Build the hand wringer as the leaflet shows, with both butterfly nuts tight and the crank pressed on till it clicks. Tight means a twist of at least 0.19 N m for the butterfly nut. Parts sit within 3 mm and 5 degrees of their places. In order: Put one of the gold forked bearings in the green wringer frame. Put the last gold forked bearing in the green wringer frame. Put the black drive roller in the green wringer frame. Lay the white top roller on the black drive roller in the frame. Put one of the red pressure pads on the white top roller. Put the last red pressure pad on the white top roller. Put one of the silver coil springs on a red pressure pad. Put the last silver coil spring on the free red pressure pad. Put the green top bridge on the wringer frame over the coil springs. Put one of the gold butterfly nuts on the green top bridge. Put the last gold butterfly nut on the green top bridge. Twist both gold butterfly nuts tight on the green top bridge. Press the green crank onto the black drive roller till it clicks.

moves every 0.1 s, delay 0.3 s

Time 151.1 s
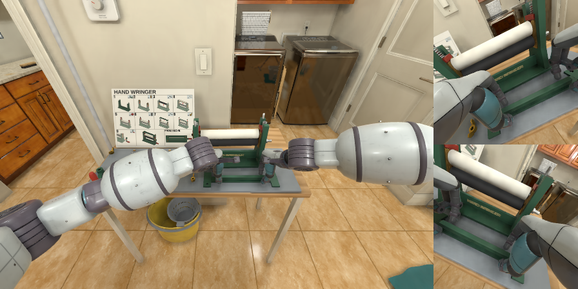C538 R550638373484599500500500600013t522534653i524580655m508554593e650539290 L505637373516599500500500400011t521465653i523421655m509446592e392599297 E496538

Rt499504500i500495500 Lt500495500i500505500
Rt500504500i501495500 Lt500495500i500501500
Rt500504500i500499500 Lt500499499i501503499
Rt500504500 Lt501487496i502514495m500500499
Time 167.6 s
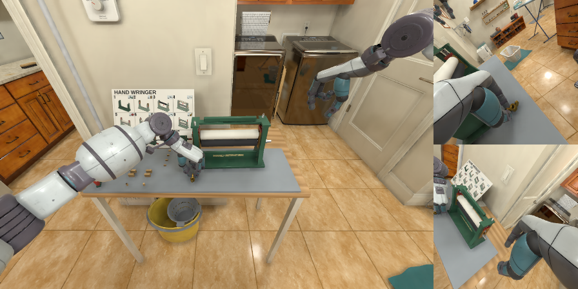C538 R589566383500600500456500590024t521527653i522589654m509554592e664523265 L478639378500600500401500510000t521456653i525433655m508446592e385593296 E496538

Lt502487495i503515494m500501496
Lt502484495i503515494
Lm500500496
L500498500m500500496
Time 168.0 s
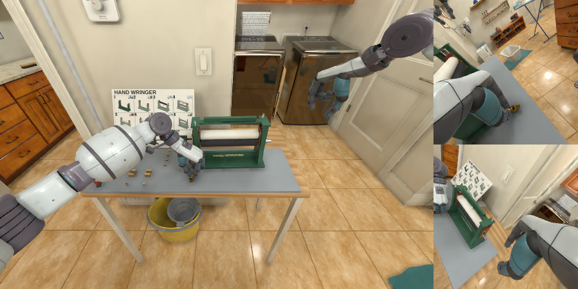C538 R589566383500600500456500590024t521527653i522589654m509554592e664523265 L478639378500600500401500510000t521455653i525436655m508446591e385593296 E496538

L501490500m500500496
L503480500m500500496
L509468499
L516459499m500500496
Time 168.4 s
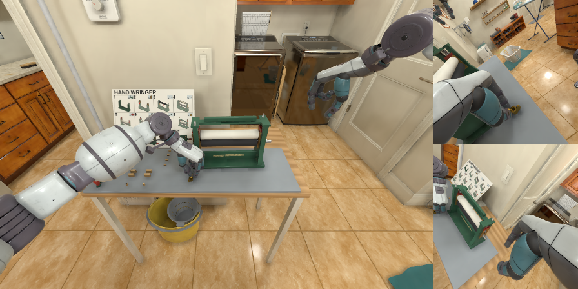C538 R589566383500600500456500590024t521527653i522589654m509554592e664523265 L478638378500600500401500510000t521453652i526435655m508446586e385593296 E496538

L524456499e509482516
L531458498t503486495m500499497e514482518
L537461498499499500500e518484519
L541463498499496500500
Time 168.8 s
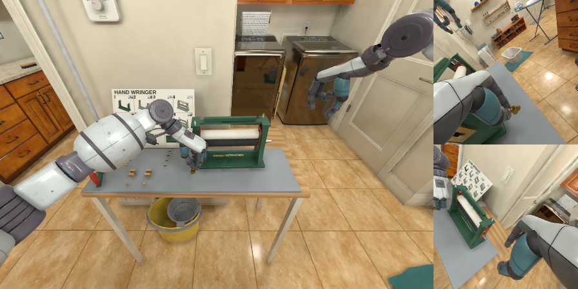C538 R589566383500600500456500590024t521527653i522589654m509554592e664523265 L483624378500600501401500510000t521453652i526435655m508446582e386589299 E496538

L541466501500491500500m500498499
L540465505500486499500
L539466510500483498500
L538468515500482499500
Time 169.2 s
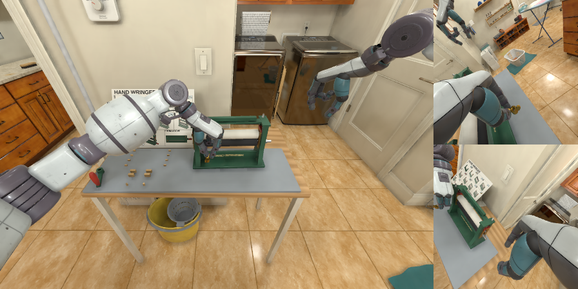C538 R589566383500600500456500590024t521527653i522589654m509554592e664523265 L498608377499600500400499506000t521453652i526435655m508445580e393582307 E496538

L538470521500482499500e525479518
L537471526501482498500
L535473530501482498500
L533474532501482499500t504487495
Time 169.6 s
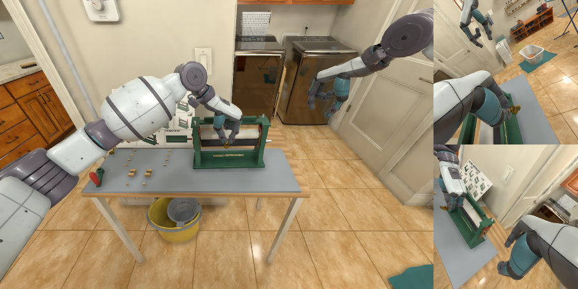C538 R589566383500600500456500590024t521527653i522589654m509554592e664523266 L515594382500600499402500482000t521453652i526435655m508444579e403576314 E496538

L532475534501482499500
L532477536502482499500
L531480536502482499500
L531483535502482499500e537477510
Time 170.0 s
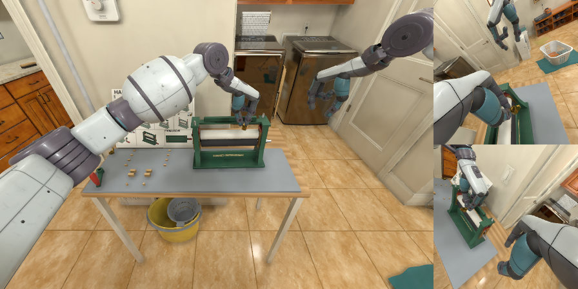C538 R589566383500600500456500590024t521527653i522589654m509554592e664523265 L530582394502600499410501457000t521453652i526435655m508444579e416566322 E496538

L527493532502484499500e533483507
L522503527502487499500e527491504
L513512518502490500500
L507512510502494500500
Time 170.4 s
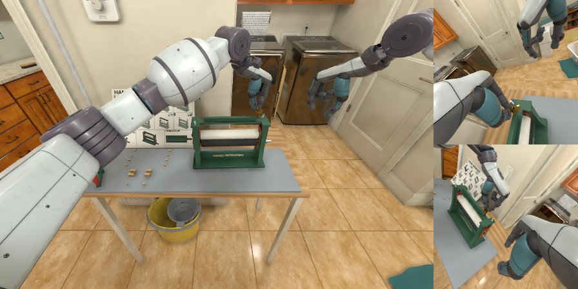C538 R589566383500600500456500590024t521527653i522589654m509554592e664523265 L543574409504600500424503435000t521454652i526436655m508444579e433557327 E496538

L502508504
L500503501501499500500
hold
Lt505486496
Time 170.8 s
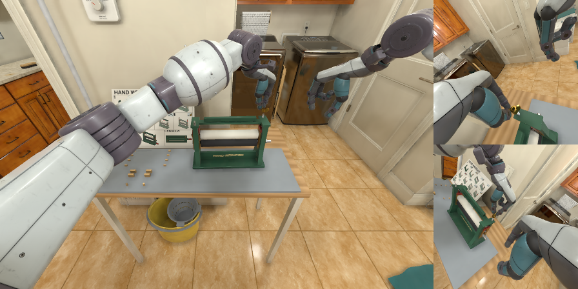C538 R589567383500600500456500590024t521527653i522589654m509554592e664523265 L549578415504600501432504427000t521454652i526436655m508444579e442555328 E496538

hold
hold
L499500499501498499500
L499500498502495498500
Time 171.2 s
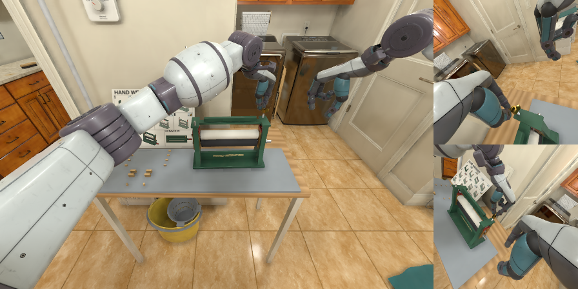C538 R589566383500600500456500590024t521527653i522589654m509554592e664523266 L549578416504600502432504426000t522454652i526436655m508444579e442555328 E496538

L498500498502493498500
L498500499502493498500
L498500500503493498500
L499500499503493498500
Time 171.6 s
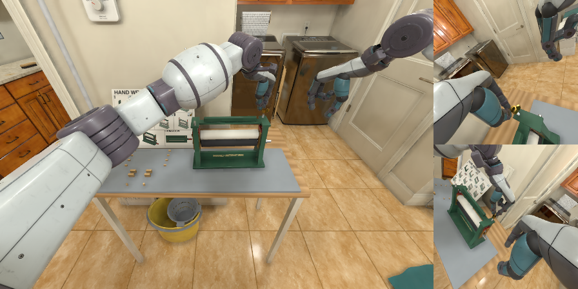C538 R589567383500600500456500590024t521527653i522589654m509554592e664523265 L549578415505600504436507423000t522454652i526436655m508444579e440556328 E496538

L499500499502494498500
L500500499501496499500
L500500499501498500500
hold
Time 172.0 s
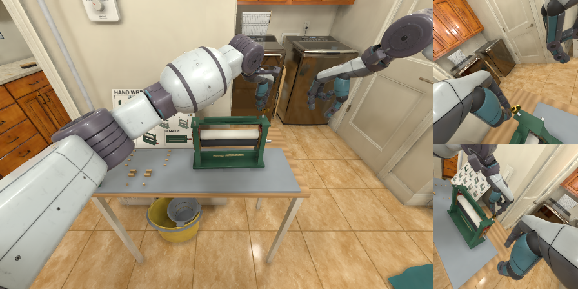C538 R589567383500600500456500590024t521527653i522589654m509554592e664523265 L548578415508599508445511417000t522454652i526436655m508444579e437558328 E496538

hold
hold
L499501501
L499502501500500499500
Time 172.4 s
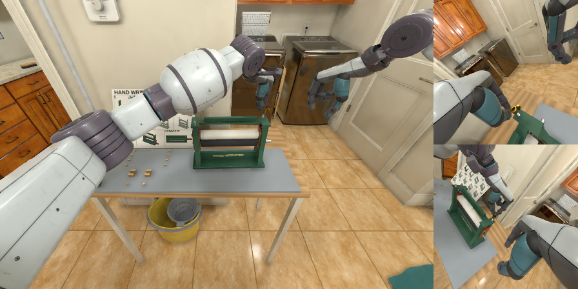C538 R589567383500600500456500590024t521527653i522589654m509554592e664523265 L548578415508599510447512416000t522454652i526436655m508444579e436559327 E496538

L499503501
L500503500
L500504500
L500505500
L500506500
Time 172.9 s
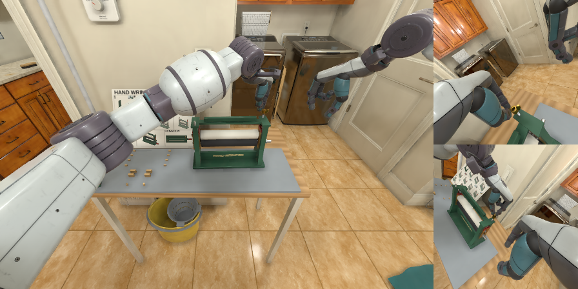C538 R589567383500600500456500590024t521527653i522589654m509554592e664523265 L548579415509599510447513416000t522454652i526436655m508444579e436559327 E496538

L500506500
L500506500
L500505500
L500503500
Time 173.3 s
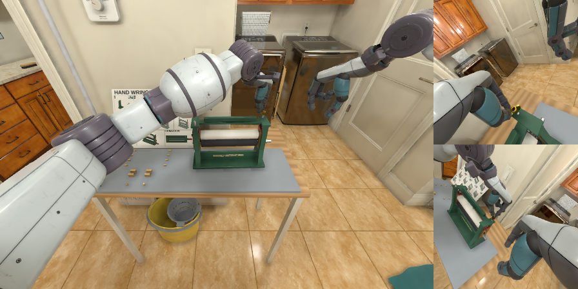C538 R589567383500600500456500590024t521527653i522589654m509554592e664523265 L548581415509599510447513416000t522454652i526436655m508444579e436561327 E496538

L500501500
hold
hold
Lt504491497i501510496
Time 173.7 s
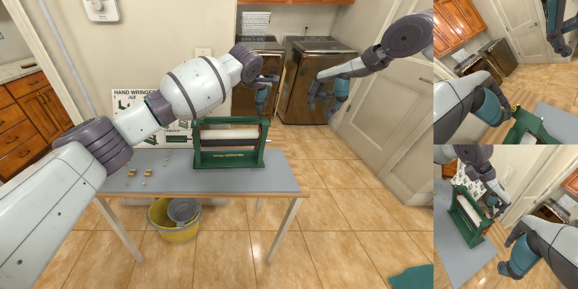C538 R589567383500600500456500590024t521527653i522589654m509554592e664523265 L548583415509599510447513416000t522454652i526435655m508444579e436562327 E496538

Lt501498499i500502499
L500499500t500501500i500499500
hold
L500498500t500501500i500499500
L500497500t500501500
L500488500t501504500i500497500
L497478499500498500500t500508500i498489499m500501505e499484503
L486468498499493500500t500511501i498486500m500502509
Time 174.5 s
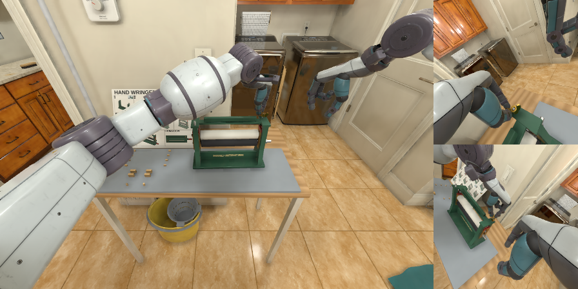C538 R589567383500600500456500590024t521527653i522589654m509554592e664523265 L548583415509599510447513416000t522456653i526433655m508444579e436562327 E496538

L473466497499487501500i497488500m500502509
L459474498499483501500m500501507
L448489499499482501500t500501500m500501504
L443501499499482501500t500499500m500500503e463499492
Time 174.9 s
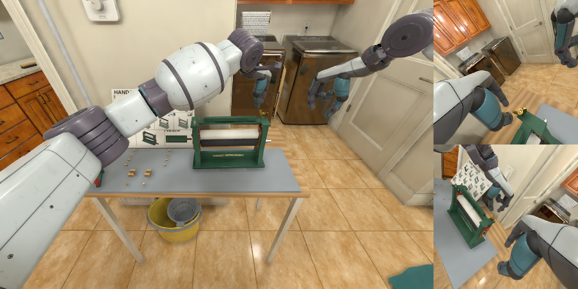C538 R589566383500600500456500590024t521527653i522589654m509554592e664523265 L544572415508599510453512413010t522464653i524422655m508446585e434556327 E496538

L442507499498482501500m500499503e462500490
L443512498498482501500m500499502e465504489
L445515497498483501500e467508488
L446516496498483501500e469508488
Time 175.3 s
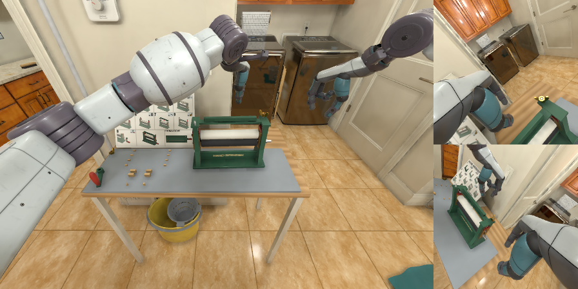C538 R589566383500600500456500590024t521527653i522589654m509554592e664523265 L522568414505599511477511403014t522467653i523418655m509446591e422553325 E496538

L445518496498482501500e470508487
L445518497498482501500e472508487
L447518498498482501500e475507487
L448521499498482501500e477508487
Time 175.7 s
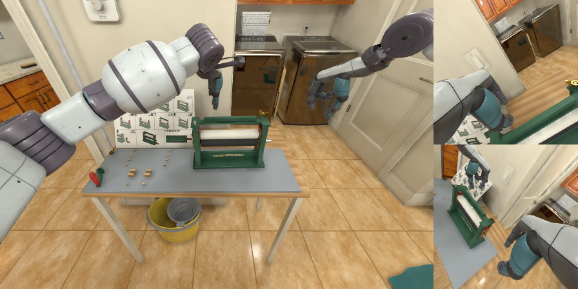C538 R589566383500600500456500590024t521527653i522589654m509554592e664523265 L499574413503600509502509400014t522466653i523418655m509446592e407556320 E496538

L448521499499482501500e478508487
L447521497498482501500e478509486
L447520496498482501500e479508486
L447521497498482500500e480508486
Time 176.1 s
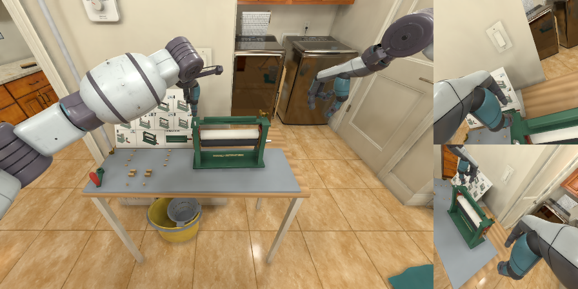C538 R589566383500600500456500590024t521527653i522589654m509554592e664523265 L476582412500600508529507404014t522466653i523418655m509446592e396560315 E496538

L447523498499482500500e481509486
L446522498499482501500e482510485
L446523498498483500500e484508486
L446523498498483500500e484507486
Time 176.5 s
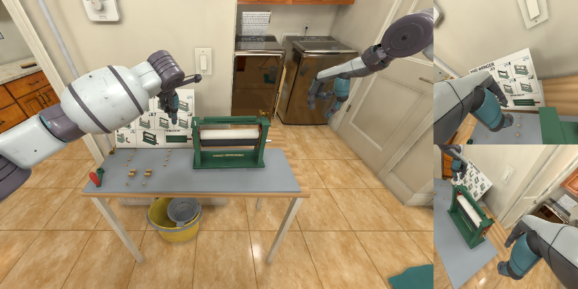C538 R589566383500600500456500590024t521527653i522589654m509554592e664523265 L453590411499600506553505415014t522466653i523418655m509446592e386563309 E496538

L446525497499482500500e485508486
L447524496499482500500e487509487
L447522497499482500500e488507488
L448523498499482500500e490507489
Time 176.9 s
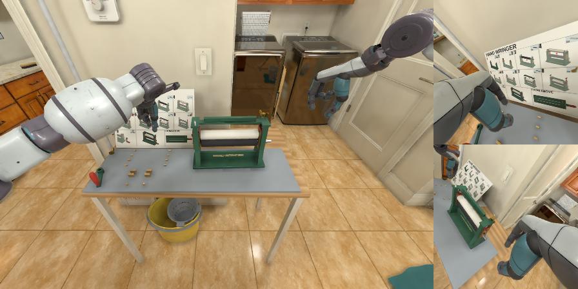C538 R589566383500600500456500590024t521527653i522589654m509554592e664523265 L430600410498600503572503431014t522466653i523418655m509446592e379567302 E496538

L447523499499482500500e492507491
L447525500499483500500e495507493
L447527501499483500500e497507494
L448527502500482500500e499506497
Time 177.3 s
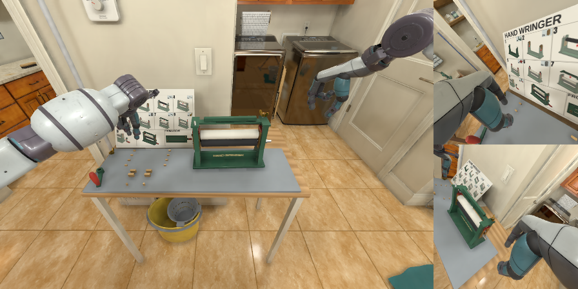C538 R589566383500600500456500590024t521527653i522589654m509554592e664523265 L408610409499600502588502453014t522466653i523418655m509446592e373570297 E496538

L451529502500482500500e502507499
L456529503500484500500
L464526504500486500500
L476523504500490500500
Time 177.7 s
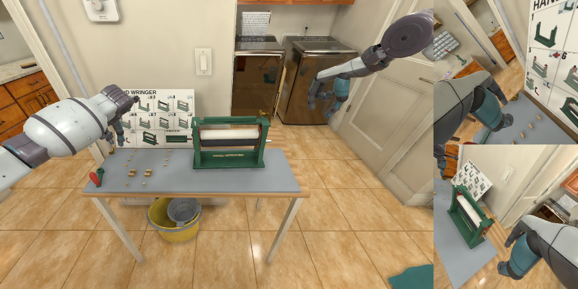C538 R589566383500600500456500590024t521527653i522589654m509554592e664523265 L386621409500600500597500477014t522466653i523418655m509446592e372573295 E496538

L487516504500494500500
L494508503501497501500
hold
hold
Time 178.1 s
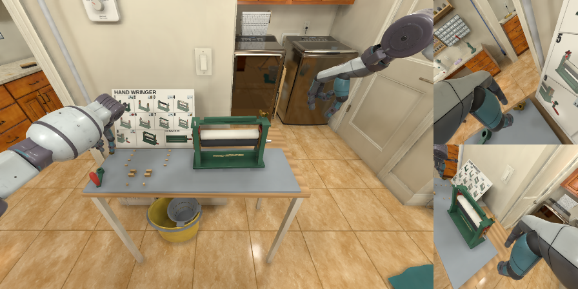C538 R589567383500600500456500590024t521527653i522589654m509554592e664523265 L372632411501600499600498495014t522466653i523418655m509446592e375577296 E496538

hold
hold
L502505505t499498500i500502500
L502510509t500494500i501505500
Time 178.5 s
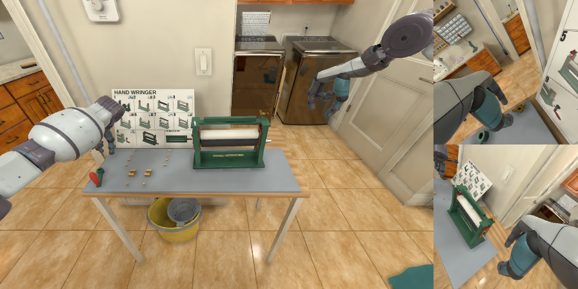C538 R589566383500600500456500590024t521527653i522589654m509554592e664523265 L371633411501600500600499497014t522466653i523418655m509446592e376577297 E496538

L502513508
L501513504t500495500i501505500
L500508501t499495500i500505500
L500502500t499495500i500505500
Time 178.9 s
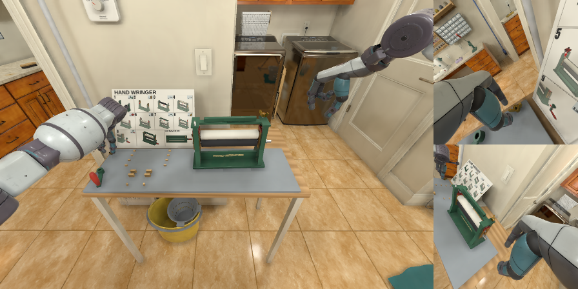C538 R589567383500600500456500590024t521527653i522589654m509554592e664523265 L371636414501600500600499497009t522463653i523421655m509446592e378578298 E496538

Lt500495500i500505500
Lt500495500i500505500
Lt500495500i500505500
Lt500495500i501506500
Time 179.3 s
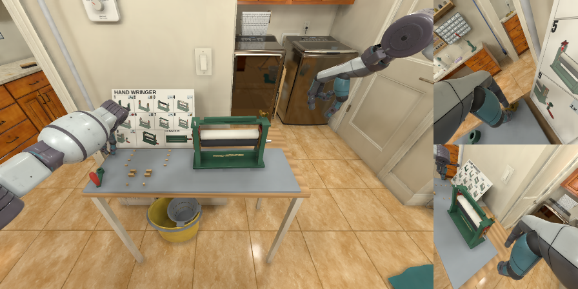C538 R589566383500600500456500590024t521527653i522589654m509554592e664523265 L372639414501600500600499497000t521457654i524427655m509446592e380579299 E496538

Lt500499499i500503499
Lt501493497i501507497m500500499
Lt501487495i502513495m500501496
Lt502483494i503515494
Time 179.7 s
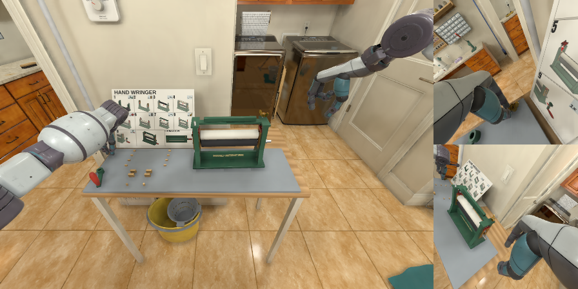C538 R589567383500600500456500590024t521527653i522589654m509554592e664523265 L372639414500600500600500497000t521452654i524431656m509446592e380579299 E496538

Lt502485495m500500496
Lt503485495i503515494m500500496
Lm500500496
L500498500m500500496
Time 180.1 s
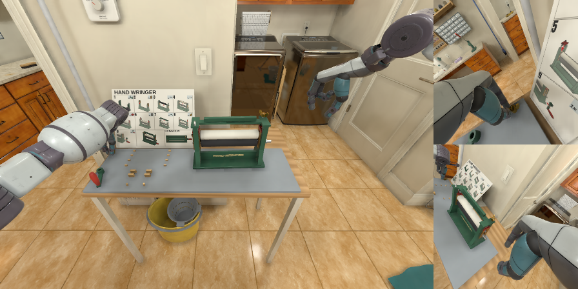C538 R589567383500600500456500590024t521527653i522589654m509554592e664523265 L372639414500600500600500497000t521451653i525433655m509446589e380579299 E496538

L502490500
L505478499m500500496e495489501
L511464498500499501500
L518456496
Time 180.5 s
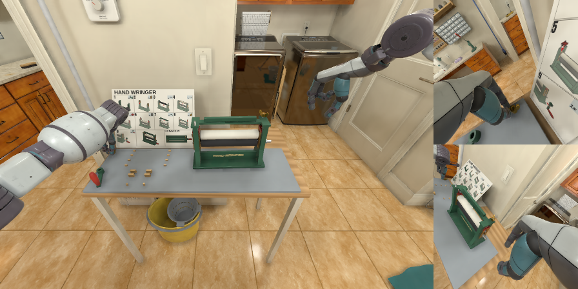C538 R589567383500600500456500590024t521527653i522589654m509554592e664523265 L372638414500600500600500497000t521451653i526433655m509446584e380579299 E496538

L528455495500499501500m500499498
L536457493500498501500
L542461492e507487510
L545464492499498501500t503485495m500499499e509483512
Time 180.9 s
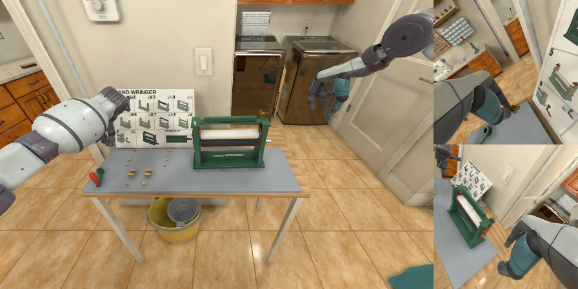C538 R589566383500600500456500590024t521527653i522589654m509554592e664523265 L377622413499600501600501498000t521451653i526433655m509446581e378574300 E496538

L547469492e506466514
L547472493499499500500e504449514
L547472492499498500500e507442514
L550473491499498500500e513444514
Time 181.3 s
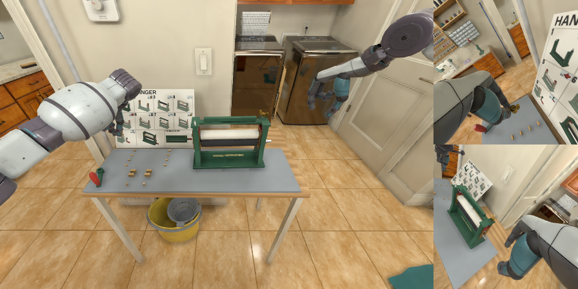C538 R589566383500600500456500590024t521527653i522589654m509554592e664523265 L395606410497600502600503500000t521451653i526433655m509445579e380569303 E496538

L551476490499498501500e519449515
L552476491e523450514
L553477491499498500500e527455514
L553477491500498500500e530460514
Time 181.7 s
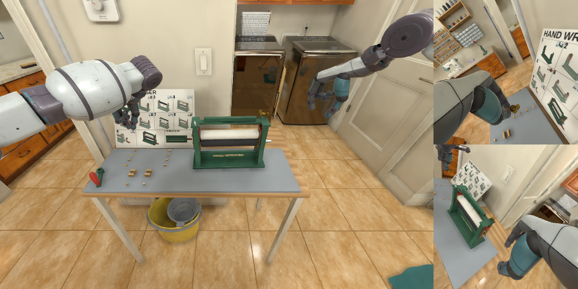C538 R589566383500600500456500590024t521527653i522589654m509554592e664523266 L415596406496600502600504502000t521451653i526433655m509444579e383547309 E496538

Re500499499 L552480490499498500500t504485495e533464513
L552479490499498500500e536463512
L553480490500498500500e538465511
Re500498499 L554483490500498501500e540470510
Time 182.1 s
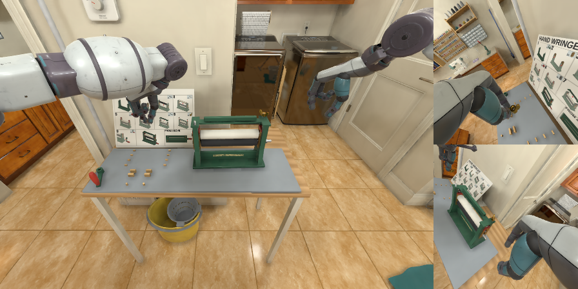C538 R589566383500600500456500590024t521527653i522589654m509554592e664523265 L437586402494600503600506505000t521451653i526433655m509444579e393528314 E496538

L555484490e544472510
Re500503500 L555487489499499501500e546470507
L550490491500499500500e545468503
L542500492500498500500e543473501
